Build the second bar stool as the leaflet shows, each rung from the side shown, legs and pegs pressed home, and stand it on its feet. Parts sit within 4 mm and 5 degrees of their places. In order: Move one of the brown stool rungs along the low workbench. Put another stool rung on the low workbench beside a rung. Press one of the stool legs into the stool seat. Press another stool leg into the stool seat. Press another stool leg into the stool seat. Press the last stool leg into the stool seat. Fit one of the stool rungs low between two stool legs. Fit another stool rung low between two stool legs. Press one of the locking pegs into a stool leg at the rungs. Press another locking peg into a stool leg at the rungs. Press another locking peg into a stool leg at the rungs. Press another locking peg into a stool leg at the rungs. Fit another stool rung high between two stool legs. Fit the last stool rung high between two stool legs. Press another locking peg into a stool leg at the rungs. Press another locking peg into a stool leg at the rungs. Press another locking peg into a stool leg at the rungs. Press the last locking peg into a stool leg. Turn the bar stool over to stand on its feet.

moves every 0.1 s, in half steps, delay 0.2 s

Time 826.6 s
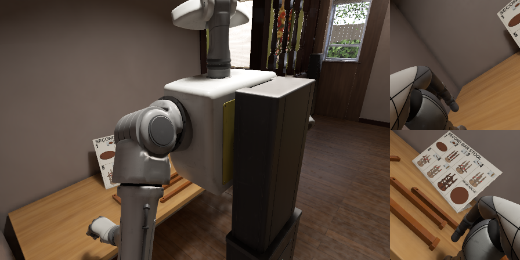C523 R506673530483598511418480554014t515530634i516572636m507547580r489544571e618604497 L397678419449582527572558461013t515470634i517428635m507453580r489457571e462630314

Re486566407
Re476566404
Re476552423
hold
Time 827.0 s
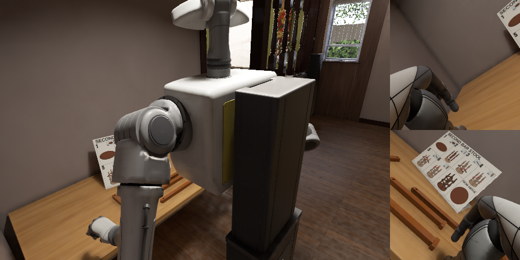C523 R507673529483598511419480554014t515530634i516572636m507547580r489544571e616617478 L397678419449582527572558461013t515470634i517428635m507453580r489457571e462630314

hold
hold
hold
Rt499496501i500505501m499500504r500500501
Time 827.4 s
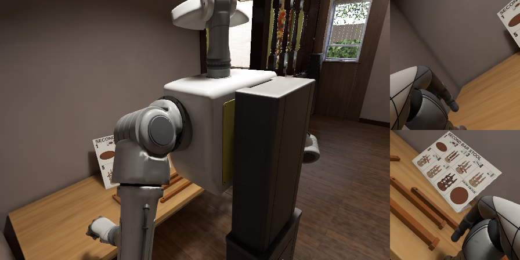C523 R507673529483598511419480554014t515530634i516572636m507547580r489544571e614620473 L397678419449582527572558461013t515470634i517428635m507453580r489457571e463630314

Rt497485502i501515502m499501518r500498512
Rt495473502i505530501m498521543r499508538
Rt495469500i507533499m497555550r498545557
Rt496476497i506524497m500556535r499563546
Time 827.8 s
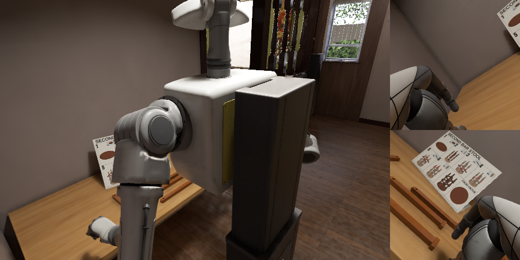C523 R506673529483598511419480554048t512510636i519594638m505555612r488544597e614620473 L397678419449582527572558461013t515470634i517428635m507453580r489457571e463630314

Rt498485496i504512497m502539512r501558522
Rt499493498i502504499m502520501r501527503
Rm501511500r501513499
Rr500507499
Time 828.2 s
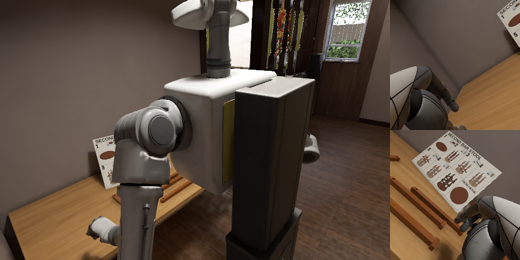C523 R506673529483598511419480554104t509490633i525612635m506608636r488607633e614620473 L397678419449582527572558461013t515470634i517428635m507453580r489457571e463630314

R500500500t501504501i500496501m500498500r500502499
R488502505t501507501i500493501m500493500r500495499
R472504511499502498500t502510501i500490501m500489500r500490500
R453506520497506495500t502511500i500490500m500489500r500489500
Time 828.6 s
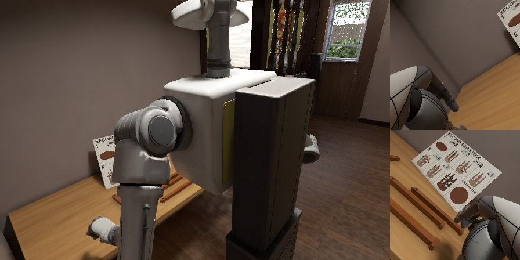C523 R506673530483598511419480554099t509494634i525608636m506609636r489609632e613621474 L397678419449582527572558461013t515470634i517428635m507453580r489457571e463630314

R439508527495506495500t502510500i500490500m500489500r500489500
R427508530494506492500t502509500i500491499m500489500r500489500
R421510532494508492500t502509500i500491500m500489500r500489500
R416512535494508492500t502510500i500490500m500489500r500489500
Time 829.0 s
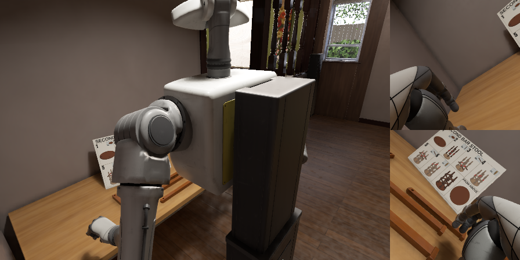C523 R492676536488599508420486559070t511507634i525594636m506593635r489594631e601627481 L397678419449582527572558461013t515470634i517428635m507453580r489457571e463630314

R414514534496508493500t502510500i500490500m500489500r500489500
R414512534496508493500t502510500i500489500m500489500r500489500
R414512532496508493500t502509500i500489500m500495500r500490500
R414510532494508492500t501509500i500495500m500495500r500495500
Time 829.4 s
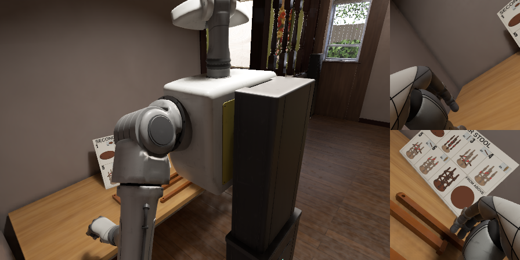C523 R474679543494600504423493564045t513520634i525581636m506579636r489580632e580634490 L397678419449582527572558461013t515470634i517428635m507453580r489457571e463630314

R416508533494508492500t500503500i500495500m500496500r500497500
R428512528497508495500t500503500
R445518518499506496500i500496499m500499499
R473526509t501508499i500494499m500498499r500499500
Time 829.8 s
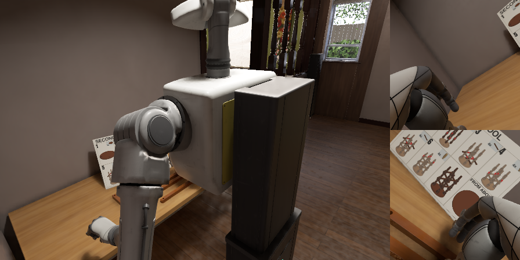C523 R458682550500600500427500568033t514525634i525575636m506575636r489576631e559635497 L397678419449582527572558461013t515470634i517428635m507453580r489457571e463630314

R495526505500500500500t500501500i501500500m500499500
R502518501i500502500
hold
Rt500499500
